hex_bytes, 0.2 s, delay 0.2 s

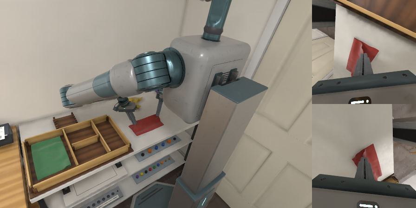R 111 808 1056, -13 91 -40, 10 -39 -92, 2. L -56 807 934, 41 91 1, -85 38 36, 2. Base. Camera 855, 7 56 83, 99 -12 0

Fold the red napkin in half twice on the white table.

7EF7A785577E7E38C8FFF7F385D85E8867D973FFFF800800800
